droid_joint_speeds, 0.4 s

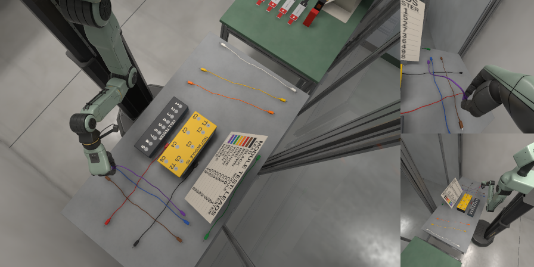R joints 64 -1 131 15 -90 -15, 339 -365 231, 9 -4 -100, 72 -69 9, 0, tips 19 44 148, 21 70 151, 8 54 75, -13 52 67. Torso joints 803. Base. Camera 682 -191 1289, -14 17 -98, 76 65 0

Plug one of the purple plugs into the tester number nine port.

[0.16, -0.06, 0.17, 0.36, -0.21, 0.14, 1.00, 0.000, 0.000, 0.000, 0.000, 0.000, 0.000, 0.000, 0.000, 0.000, 0.000, 0.000, 0.000, 0.000, 0.000, 0.000, 0.000]
